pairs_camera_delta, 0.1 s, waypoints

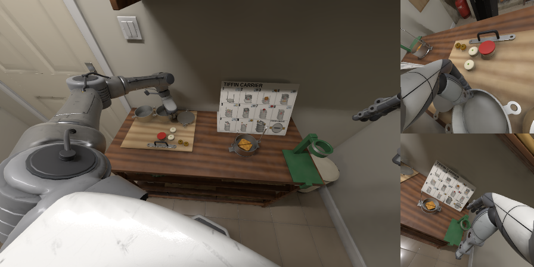R 401 4 301, 0 63 78, 18 -76 62, 104, tips 9 -10 133, 25 112 135, 7 113 135, -11 113 131. L -199 -107 867, -15 47 87, -63 -72 28, 0, tips 17 -42 134, 18 -55 135, 6 -47 75, -11 -44 66. Base. Head 25 51. Camera 660, 0 -63 -78

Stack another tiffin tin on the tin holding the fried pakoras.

R: position x=+0 y=+0 z=+0 thumb thumb_x=+0 thumb_y=+0 thumb_z=+0 index index_x=+0 index_y=+0 index_z=+0 ring ring_x=+0 ring_y=+0 ring_z=+0 | L: position x=+24 y=-6 z=-29 rotation rx=+0.0 ry=+0.0 rz=-0.5 grip=+1 thumb thumb_x=+3 thumb_y=-26 thumb_z=-12 index index_x=+5 index_y=+25 index_z=-13 middle middle_x=+0 middle_y=+0 middle_z=-4 ring ring_x=+0 ring_y=-1 ring_z=-3 | base forward=+1 left=+0 turn_left=+0.0 | head pan=-0.3 tilt=-0.2
